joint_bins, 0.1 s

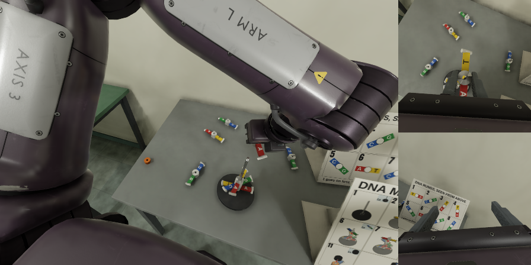R joints 35 108 -42 66 3 58 -105, 509 -668 456, 91 36 -20, 41 -80 43, 110. L joints 140 1 -115 108 -73 18 37, 461 13 273, 44 22 -87, 46 -89 0, 27. Torso joints 689. Base. Head 26 47. Camera 126 31 620, 61 30 -73, 44 -90 0

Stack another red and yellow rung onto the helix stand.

128 128 128 128 128 128 128 255 130 128 130 136 129 128 137 0 128 128 128 128 128 128
